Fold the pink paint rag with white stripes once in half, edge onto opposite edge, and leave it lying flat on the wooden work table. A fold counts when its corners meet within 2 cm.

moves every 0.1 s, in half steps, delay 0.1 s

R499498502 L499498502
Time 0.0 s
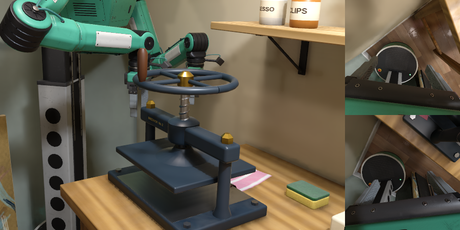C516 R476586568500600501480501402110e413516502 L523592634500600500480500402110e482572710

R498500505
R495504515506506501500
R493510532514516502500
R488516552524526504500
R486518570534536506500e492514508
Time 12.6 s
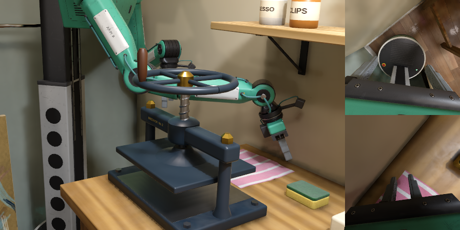C516 R593614546543590495490500401026e477558567 L498601653500600500480500402110e460575733

hold
hold
R500512500
R501526498
R502528496
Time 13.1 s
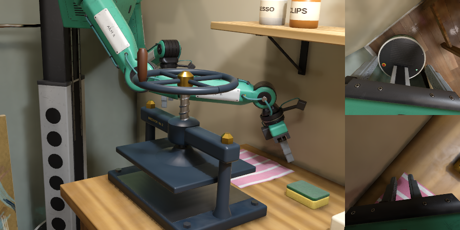C516 R594615546543590496490500400026e479557566 L498601653500600500480500402110e460575733

R501524498
R500522500
R499522502
R499518502
R497512501
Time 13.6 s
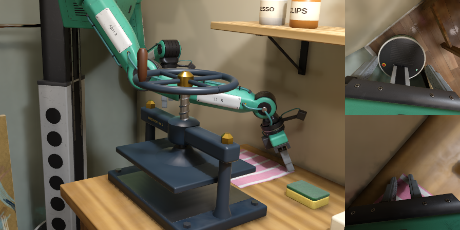C516 R594622545543590496490500400026e481556567 L498601653500600500480500402110e460575733

R496508500
hold
hold
R497506501502498501490
R497506501502498501490
R496508500499500502492
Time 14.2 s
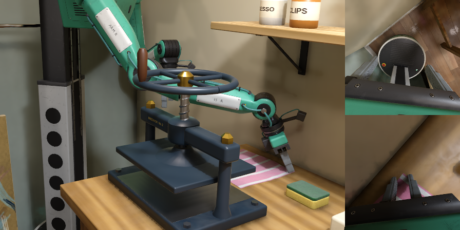C516 R595623545544590496491500400016e481555567 L498601653500600500480500402110e460575733

R495508502499500502492
hold
R495506502502500501495
R496504500
R495498502
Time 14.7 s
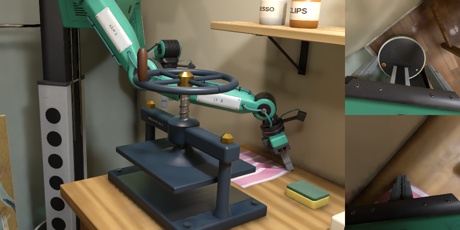C516 R595623545544590496491500400002e481556567 L498601653500600500480500402110e460575733

R487480514497498501500
R480458526494496499500
R473444536493492497500
R472442542491488496500
R473440551485480495500
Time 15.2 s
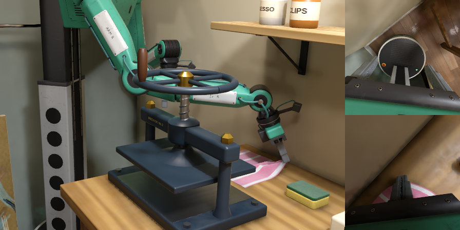C516 R591616550544589495494497400002e475560568 L498601653500600500480500402110e460575733

R471440560480474496500
R469444565476472494500
R466454568475470493500
R464486567475470493500
R463518563476472494500
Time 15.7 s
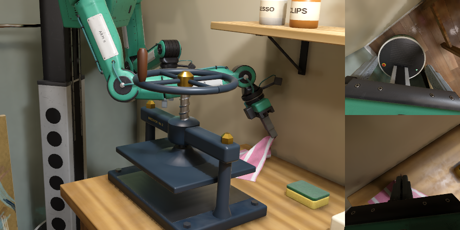C516 R583602566551586489516478404002e463566568 L498601653500600500480500402110e460575733

R468534553481476494500
R472536542485480495500
R483522523491488496500
hold
R497498501500498500500
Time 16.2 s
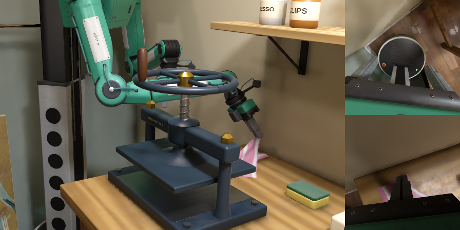C516 R576608578557581486533462413002e453570569 L498601653500600500480500402110e460575733

hold
hold
R493510510494494499500
R488520521490488498500
R484526526486486496500
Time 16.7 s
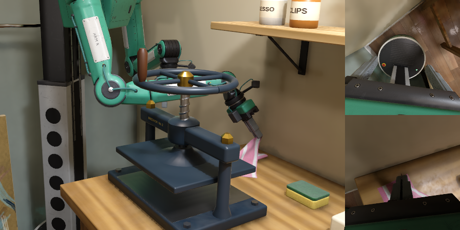C516 R575609579557581486535461415002e453570569 L498601653500600500480500402110e460575733

R484526526489486495500
R485526524493490497500
R484526521
R484524521
R486520522500500500510
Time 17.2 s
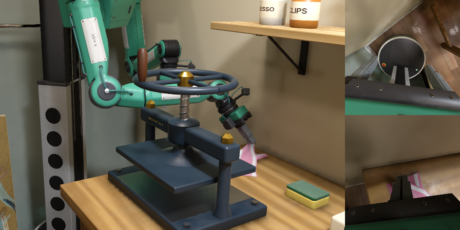C516 R572617585561578486541454421002e449572570 L498601653500600500480500402110e460575733

R489510515
R491502509500500500518
R491494509
R491486511500502500500
R488464503504512502500
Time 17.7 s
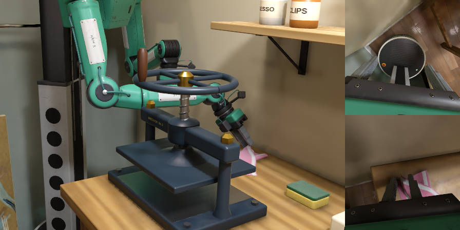C516 R569619588561578486541454421026e446573572 L498601653500600500480500402110e460575733

R485444494510526502500
R485438480514536502500
R486446468516540503500
R492462455517544505500
R495476443517548505500
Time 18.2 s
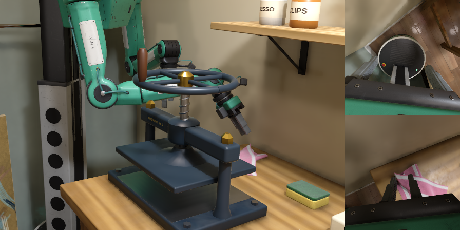C516 R566607585555581480522463410026e446574578 L498601653500600500480500402110e460575733

R498484436520550504500
R498490436520550504500
R496492435520550504500
R493494436517550505500
R491498437517550505500
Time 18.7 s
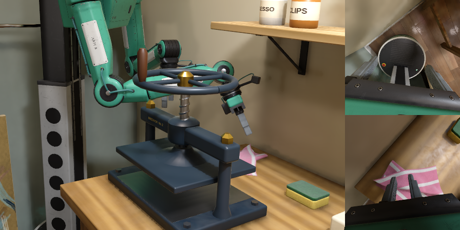C516 R565603569540588473480480404026e452573583 L498601653500600500480500402110e460575733

R486504437518548504500
R482510437518548504500
R476514437520550504500
R475516438520550504500
R475516443517548505500
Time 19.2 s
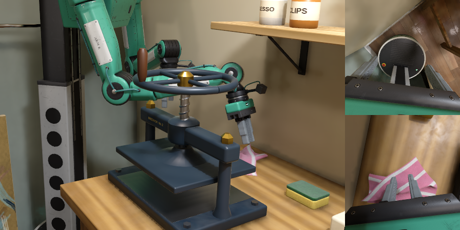C516 R561605550523594475436495423026e460570586 L498601653500600500480500402110e460575733

R479514454514540504500
R484508467510530502500
R490504483506516501500
hold
hold
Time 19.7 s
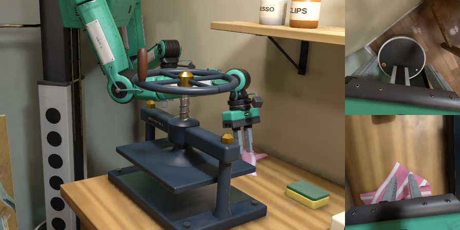C516 R557608541514597480418500443026e464569585 L498601653500600500480500402110e460575733

hold
R515508491505496504500
R531520485509492509500
R536534483511492509500
R529542489510492507500
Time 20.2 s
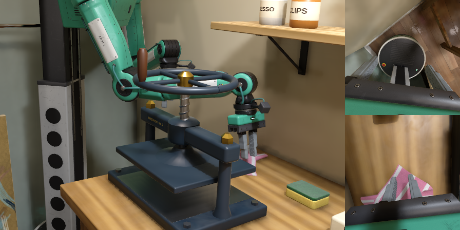C516 R563613538510598486420499440026e471565581 L498601653500600500480500402110e460575733

R513542495
R501538503
R495532507
R498526504
R499518502500500500500
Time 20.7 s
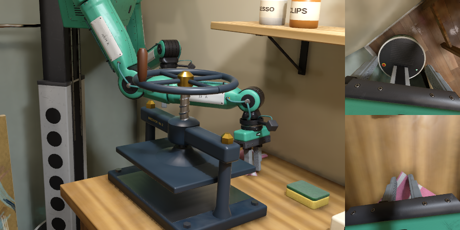C516 R564622537509599488421500438026e473564579 L498601653500600500480500402110e460575733

R499510502500500500491
R497508501
R497506501502500501491
R497508501
R497510501500500500495
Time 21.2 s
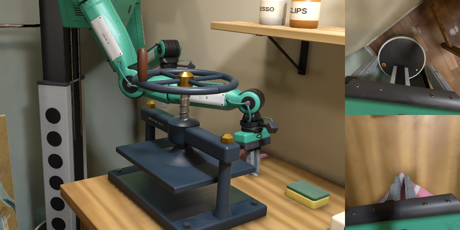C516 R565623537509599489421500438010e474563579 L498601653500600500480500402110e460575733

R497508501500500500495
R497506503
R497504501
R497498503
R492478512496500498500
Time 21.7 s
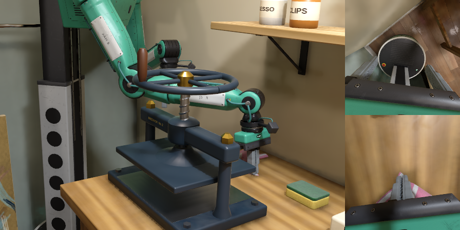C516 R565623537509599489421500438001e474563579 L498601653500600500480500402110e460575733

R488454521495500496500
R477440527492502494500
R463438525490502493500
R442448522487502494500
R427456518484502493500
